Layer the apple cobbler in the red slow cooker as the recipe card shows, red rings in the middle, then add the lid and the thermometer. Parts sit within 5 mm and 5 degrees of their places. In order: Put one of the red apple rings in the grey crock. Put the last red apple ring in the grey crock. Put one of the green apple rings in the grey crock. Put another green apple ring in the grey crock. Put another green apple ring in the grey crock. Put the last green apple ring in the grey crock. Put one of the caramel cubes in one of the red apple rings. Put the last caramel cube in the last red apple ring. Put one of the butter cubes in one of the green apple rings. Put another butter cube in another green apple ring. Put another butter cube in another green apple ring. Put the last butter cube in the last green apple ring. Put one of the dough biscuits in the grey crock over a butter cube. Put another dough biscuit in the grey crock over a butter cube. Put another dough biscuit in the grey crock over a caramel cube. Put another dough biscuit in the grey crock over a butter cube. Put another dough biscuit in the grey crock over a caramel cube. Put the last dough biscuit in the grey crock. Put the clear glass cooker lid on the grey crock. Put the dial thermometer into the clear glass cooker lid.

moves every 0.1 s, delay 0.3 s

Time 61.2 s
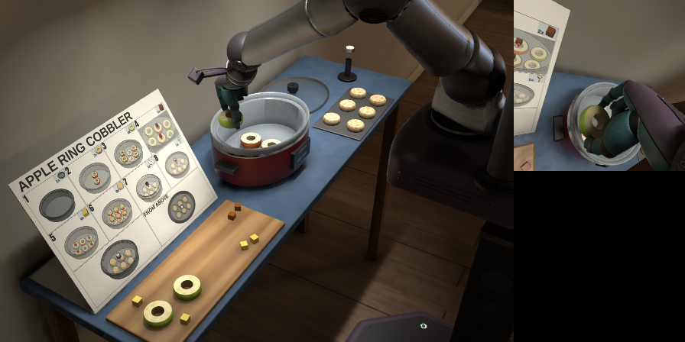C537 R483673538507600502465500594034t514512624i515578625m506545563r490542556l478541551e540572457

R507548531
R505555516
R503556506500501501500
R502551501
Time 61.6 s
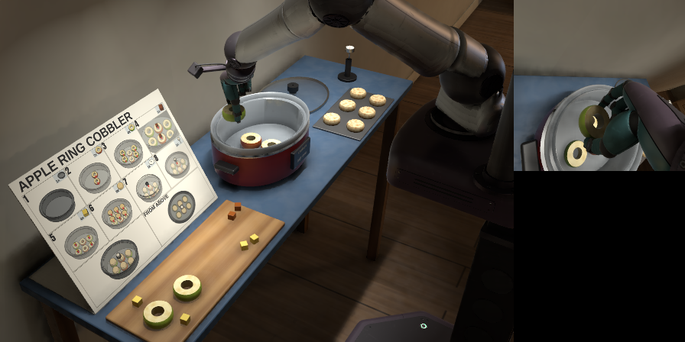C537 R484683554507600502475500597034t515512624i515578625m506545563r490543556l478541551e530579466

R502543499
R502532499
R502519500
hold
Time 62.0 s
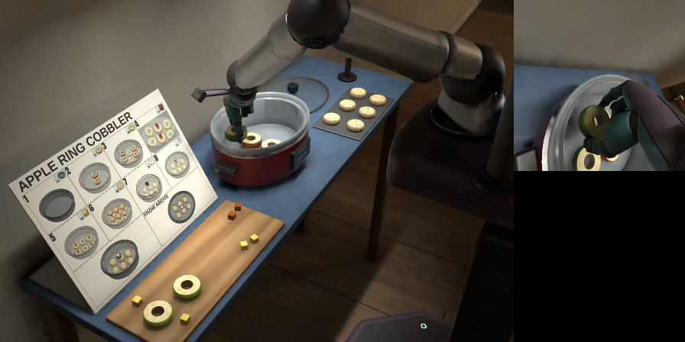C537 R484699555507600502475500597034t515512624i515578625m506545563r490543556l478541551e523590469

hold
hold
hold
R501500500
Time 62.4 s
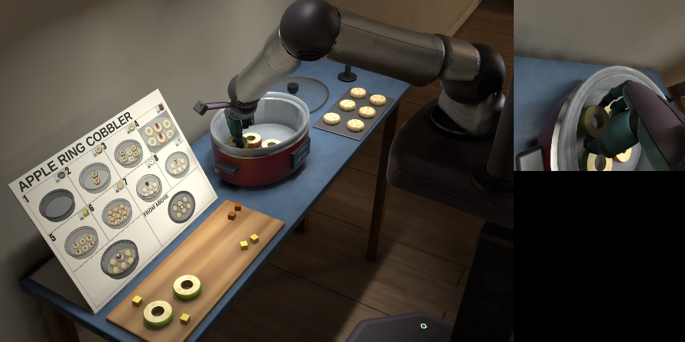C537 R484704555507600502476500597034t515512624i515578625m506545563r490543556l478541551e521593470

R501502501
R501504501
R501505501
R501506500
R502507500
R502508499
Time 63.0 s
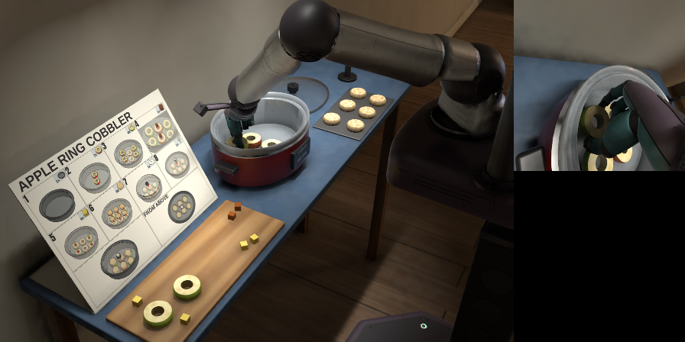C537 R484705555507600502476500597034t515512624i515578625m506545563r490543556l478541551e521594470

R502507500
R501507500
R501507501
R501507501
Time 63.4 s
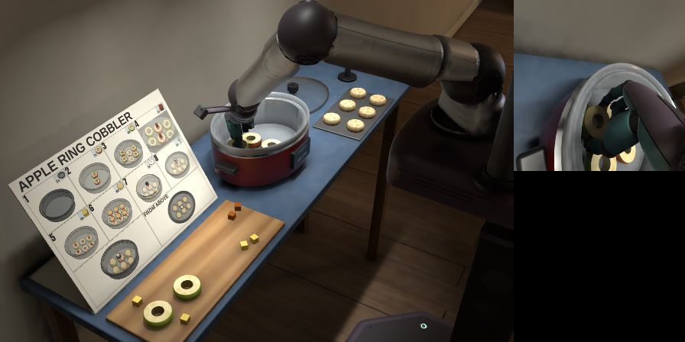C537 R485708555507600502476500597034t515512624i515578625m506545563r490543556l478541551e520596470

R501505501
R502504501
hold
R502503500
